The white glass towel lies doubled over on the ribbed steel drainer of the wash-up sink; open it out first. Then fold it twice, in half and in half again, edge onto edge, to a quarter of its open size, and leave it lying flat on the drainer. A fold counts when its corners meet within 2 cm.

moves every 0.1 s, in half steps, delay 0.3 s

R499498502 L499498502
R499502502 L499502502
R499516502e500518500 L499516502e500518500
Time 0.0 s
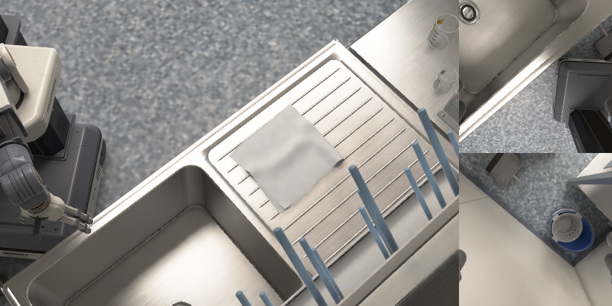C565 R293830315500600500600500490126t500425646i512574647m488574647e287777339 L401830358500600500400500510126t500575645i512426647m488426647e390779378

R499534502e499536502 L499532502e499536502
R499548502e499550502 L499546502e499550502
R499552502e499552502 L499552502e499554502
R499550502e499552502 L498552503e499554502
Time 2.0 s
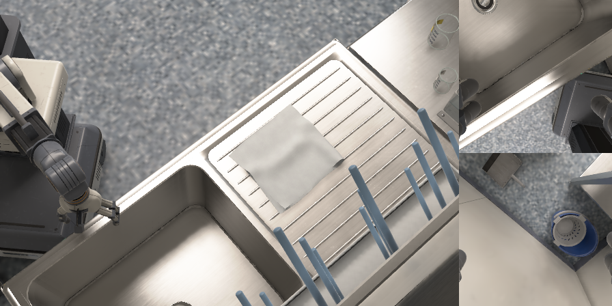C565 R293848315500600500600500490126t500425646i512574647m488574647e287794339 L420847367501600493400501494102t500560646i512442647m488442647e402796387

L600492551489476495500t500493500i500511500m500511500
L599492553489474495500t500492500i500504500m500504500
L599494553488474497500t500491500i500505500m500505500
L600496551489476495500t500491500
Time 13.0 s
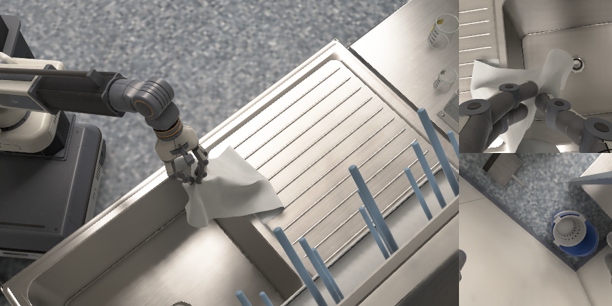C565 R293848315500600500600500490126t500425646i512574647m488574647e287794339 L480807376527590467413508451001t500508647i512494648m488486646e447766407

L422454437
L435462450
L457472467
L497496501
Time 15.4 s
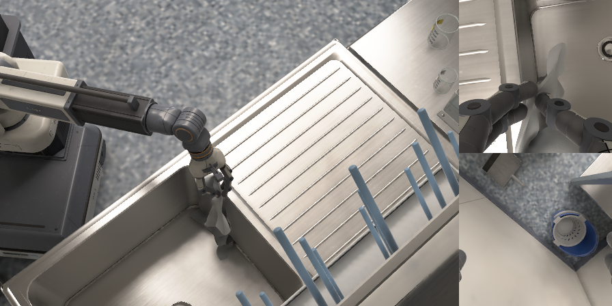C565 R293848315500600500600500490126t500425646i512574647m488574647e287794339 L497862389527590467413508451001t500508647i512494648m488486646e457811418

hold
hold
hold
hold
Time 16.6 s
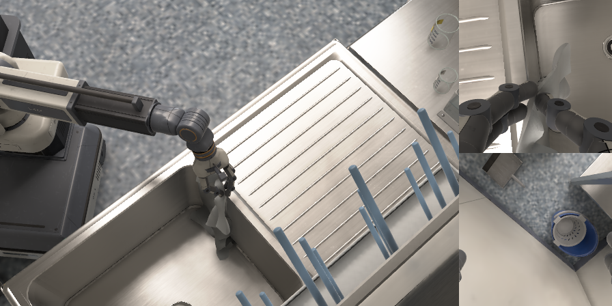C565 R293848315500600500600500490126t500425646i512574647m488574647e287794339 L499865391527590467413508451001t500508647i512494648m488486646e459814419

L549506546
L550502547501500498500
L550498547
L550496547499498497500
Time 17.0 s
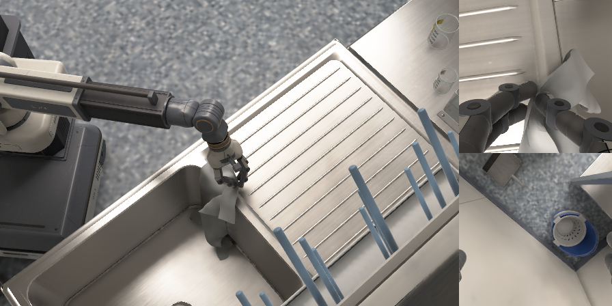C565 R293848315500600500600500490126t500425646i512574647m488574647e287794339 L509868399527590467413508451001t500508647i512494648m488486646e467816425

L549496546496496495500
L549498546494494494500
L548498548491492492500
L548496548490492489500
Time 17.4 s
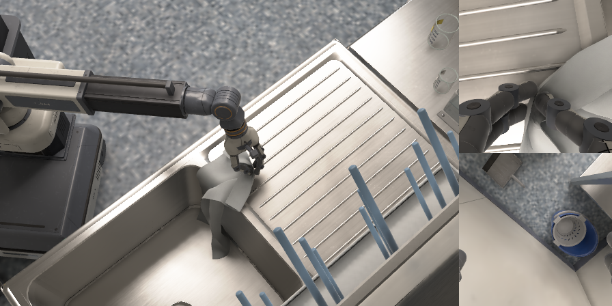C565 R293848315500600500600500490126t500425646i512574647m488574647e287794339 L520869408528590467414509450001t500508647i512494648m488487646e477817432

L548496548485492486500
L548498548483492482500
L547500549481490481500
L545498548483488479500
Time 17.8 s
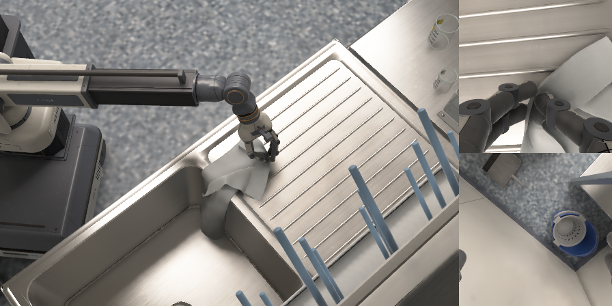C565 R293848315500600500600500490126t500425646i512574647m488574647e287794339 L531869418535586463417511445001t500508647i512494648m488487646e483819442

L546496547483482479500
L546498547484478480500
L546500547488474482500
L546500547489474483500
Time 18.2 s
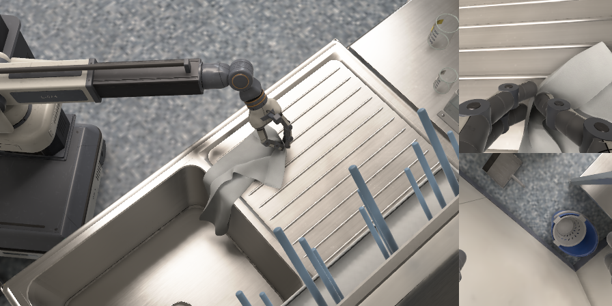C565 R293848315500600500600500490126t500425646i512574647m488574647e287794339 L541869427549575456423514437001t500508647i512494648m488487646e486824454

L544500546489472481500
L542502546490472479500
L539504542490472479500
L537506538491474480500
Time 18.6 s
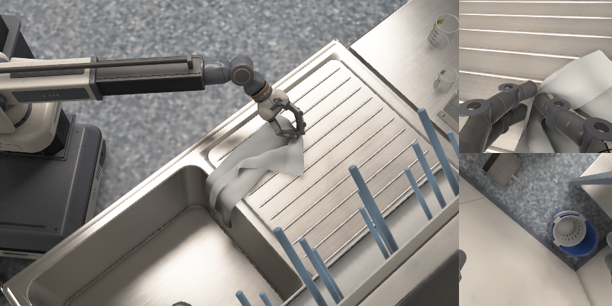C565 R293848315500600500600500490126t500425646i512574647m488574647e287794339 L552869437565564460438516423001t500508647i512494648m488487646e486830461

L527502527494480484500
L517500518495486490500
L508498510
hold
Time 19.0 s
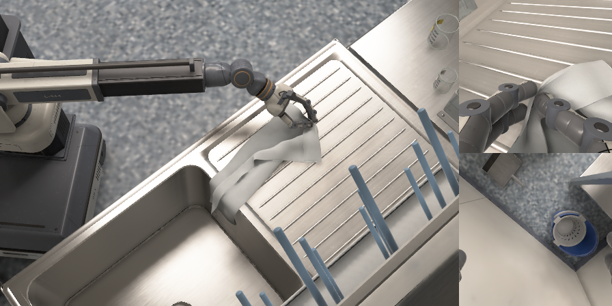C565 R293848315500600500600500490126t500425646i512574647m488574647e287794339 L561870445580551470456517412001t500508646i512493648m488487646e486838464

hold
hold
hold
L497496501
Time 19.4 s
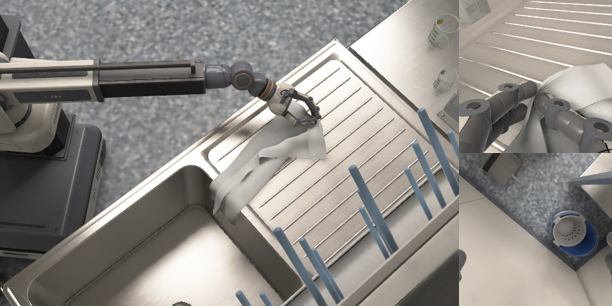C565 R293848315500600500600500490126t500425646i512574647m488574647e287794339 L563871447583548472460517410001t500508646i512493648m488487646e487840464

hold
hold
hold
hold
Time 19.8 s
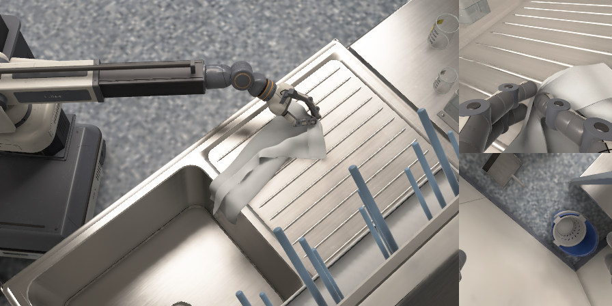C565 R293848315500600500600500490126t500425646i512574647m488574647e287794339 L563871447583548472460517410001t500508646i512493648m488487646e487840464

hold
hold
hold
hold
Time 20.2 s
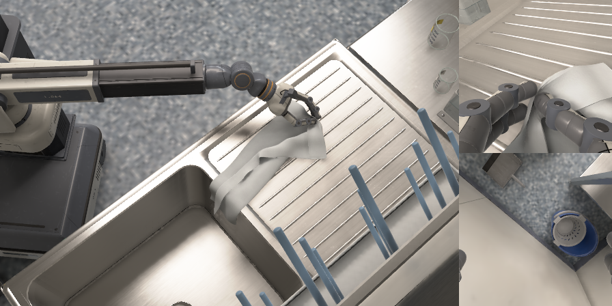C565 R293848315500600500600500490126t500425646i512574647m488574647e287794339 L563871447583548472460517410001t500508646i512493648m488487646e487840464

hold
hold
hold
hold
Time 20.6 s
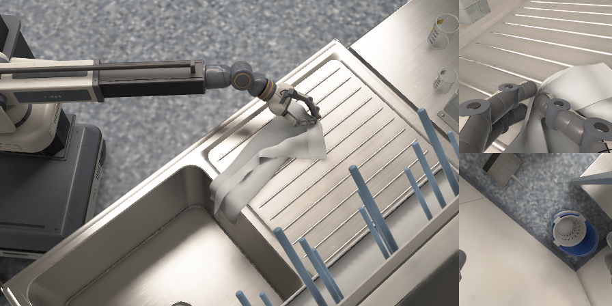C565 R293848315500600500600500490126t500425646i512574647m488574647e287794339 L563871447583548472460517410001t500508646i512493648m488487646e487840464

L497494501
L490484493501502503500
L482470484503506507500
L468448472506512513500
L459430461509514520500
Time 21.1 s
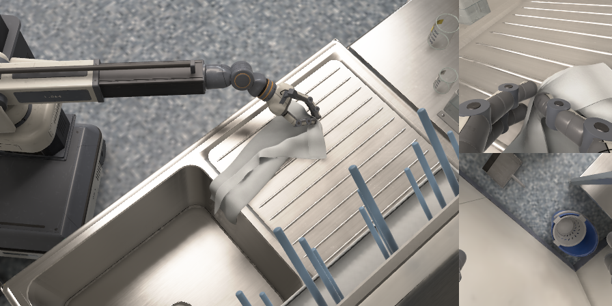C565 R293848315500600500600500490126t500425646i512574647m488574647e287794339 L563871447583548472460517410001t500508646i512493648m488487646e487840464

L448416455509516523500
L446414451511518524500
L443416448512518522500
L439420444510516521500
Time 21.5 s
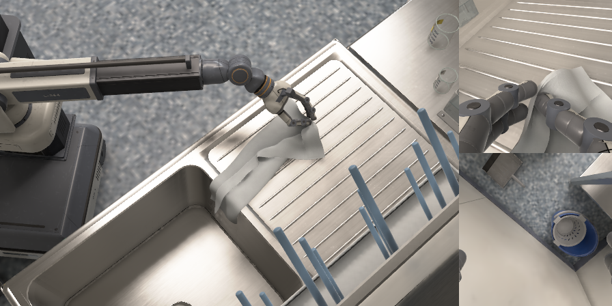C565 R293848315500600500600500490126t500425646i512574647m488574647e287794339 L557862442576556469452517414001t500508646i512494648m488486646e485828461

L434426443510514518500
L432428439511514517500
L432432439509512515500
L431432438509512515500
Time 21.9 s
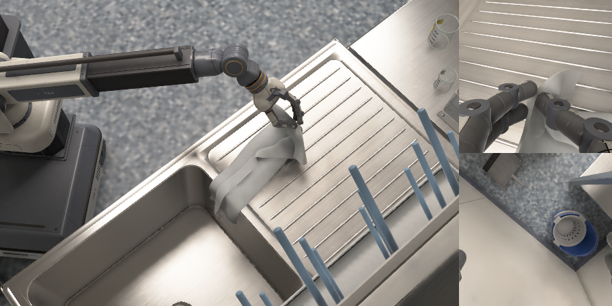C565 R293848315500600500600500490126t500425646i512574647m488574647e287794339 L545845431563570466440515421001t500508646i512494648m488486646e482808453

L431432438509512515500
L431432438509512515500
L429436437509512515500
L427440436510510514500
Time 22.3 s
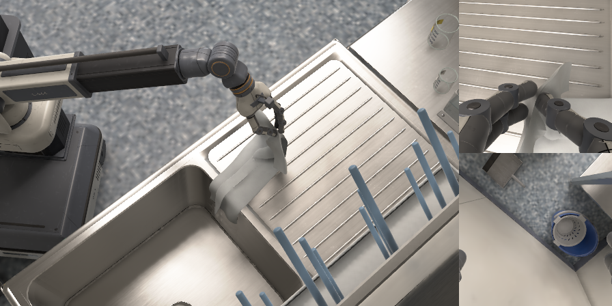C565 R293848315500600500600500490126t500425646i512574647m488574647e287794339 L530832418551579466432513428001t500508647i512494648m488486646e475792442

L423450435507508512500
L421458434506504509500
L418466432505502508500
L416472431503502507500
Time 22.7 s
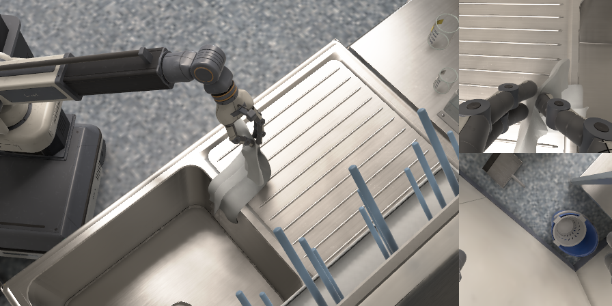C565 R293848315500600500600500490126t500425646i512574647m488574647e287794339 L516819405540586468425511434001t500508647i512494648m488486646e469777430

L414476430504500505500
L414480430504500505500
L418488432
L427498440
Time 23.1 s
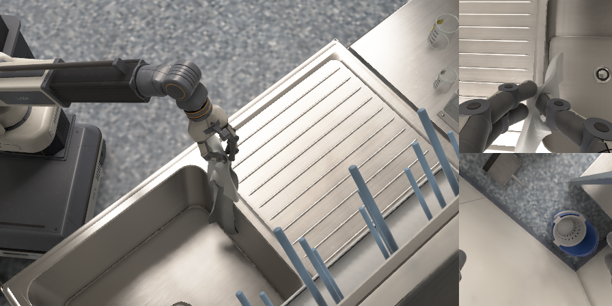C565 R293848315500600500600500490126t500425646i512574647m488574647e287794339 L499812391535589471423509437001t500508647i512494648m488486646e457770417

L443502456
L460502469
L480502487
hold
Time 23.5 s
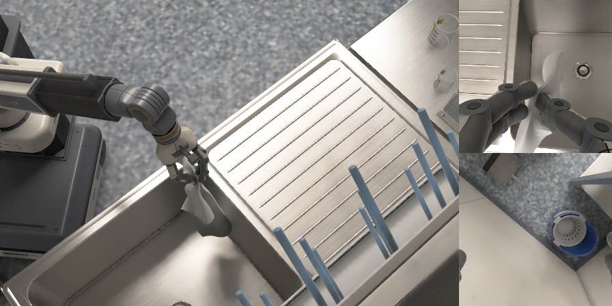C565 R293848315500600500600500490126t500425646i512574647m488574647e287794339 L484810378533590472423509437001t500508647i512494648m488486646e443768404

L499496502
hold
hold
hold
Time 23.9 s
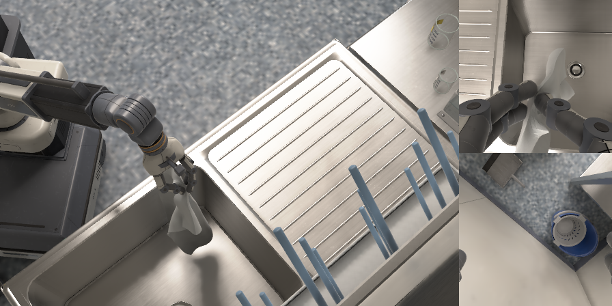C565 R293848315500600500600500490126t500425646i512574647m488574647e287794339 L477812373533590472423509437001t500508647i512494648m488486646e438769401

hold
hold
hold
hold
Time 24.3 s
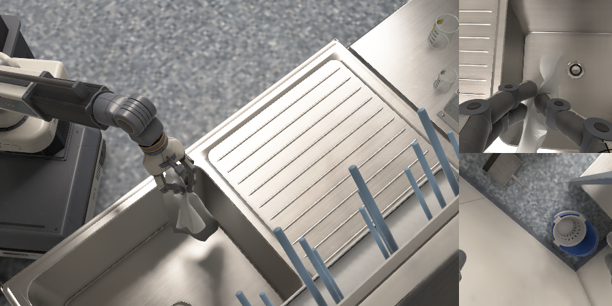C565 R293848315500600500600500490126t500425646i512574647m488574647e287794339 L477811372533590472423508437001t500508647i512494648m488486646e439769401

hold
hold
hold
hold
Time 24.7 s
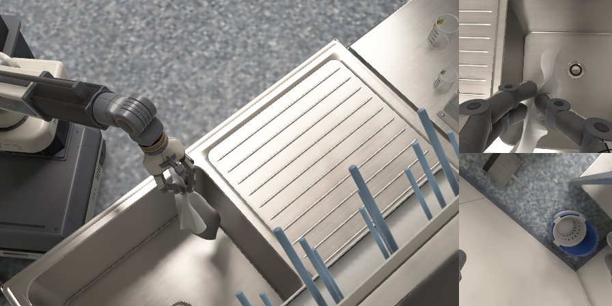C565 R293848315500600500600500490126t500425646i512574647m488574647e287794339 L477811372533590472423508437001t500508647i512494648m488486646e439769401

hold
hold
hold
hold
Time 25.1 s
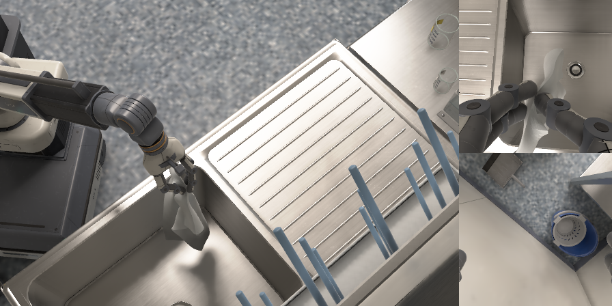C565 R293848315500600500600500490126t500425646i512574647m488574647e287794339 L477811372533590472423508437001t500508647i512494648m488486646e439769401

hold
hold
hold
hold
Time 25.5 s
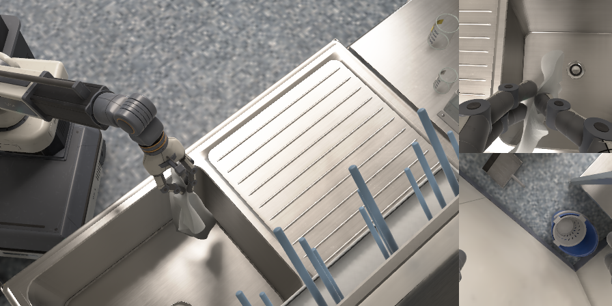C565 R293848315500600500600500490126t500425646i512574647m488574647e287794339 L477811372533590472423508437001t500508647i512494648m488486646e439769401

hold
hold
hold
hold
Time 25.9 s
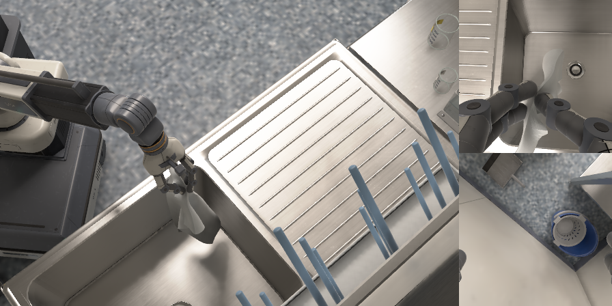C565 R293848315500600500600500490126t500425646i512574647m488574647e287794339 L477811372533590472423508437001t500508647i512494648m488486646e439769401

hold
hold
hold
hold
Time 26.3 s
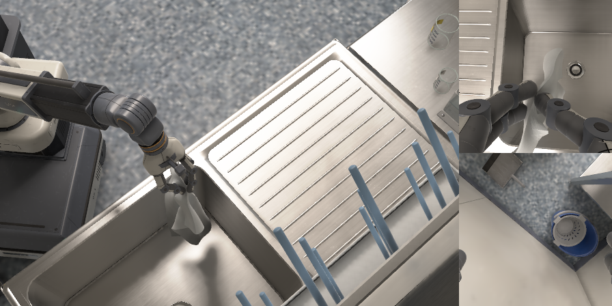C565 R293848315500600500600500490126t500425646i512574647m488574647e287794339 L477811372533590472423508437001t500508647i512494648m488486646e439769401

hold
hold
hold
hold
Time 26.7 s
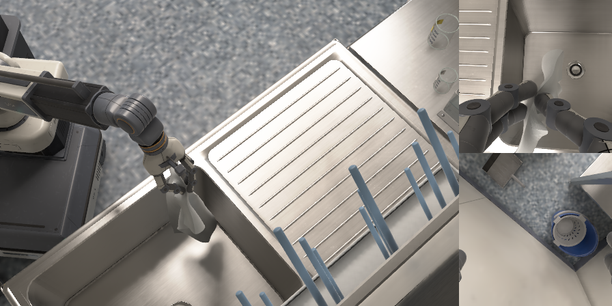C565 R293848315500600500600500490126t500425646i512574647m488574647e287794339 L477811372533590472423508437001t500508647i512494648m488486646e439769401

hold
hold
hold
hold
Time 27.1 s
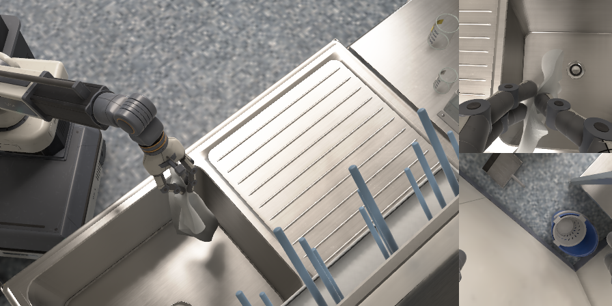C565 R293848315500600500600500490126t500425646i512574647m488574647e287794339 L477811372533590472423508437001t500508647i512494648m488486646e439769401

hold
hold
hold
hold
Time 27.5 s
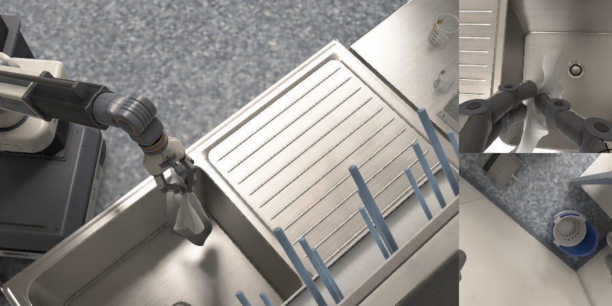C565 R293848315500600500600500490126t500425646i512574647m488574647e287794339 L477811372533590472423508437001t500508647i512494648m488486646e439769401

hold
hold
hold
hold
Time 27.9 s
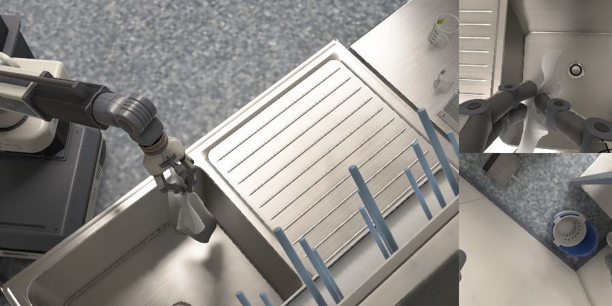C565 R293848315500600500600500490126t500425646i512574647m488574647e287794339 L477811372533590472423508437001t500508647i512494648m488486646e439769401

hold
hold
hold
hold
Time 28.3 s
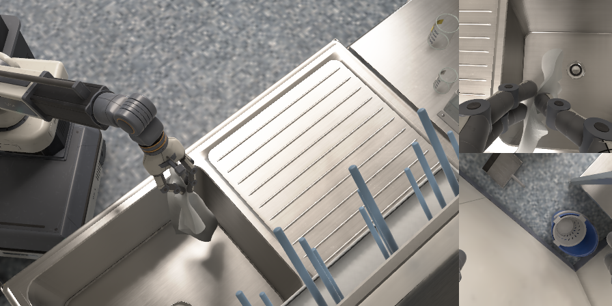C565 R293848315500600500600500490126t500425646i512574647m488574647e287794339 L477811372533590472423508437001t500508647i512494648m488486646e439769401

hold
hold
hold
hold
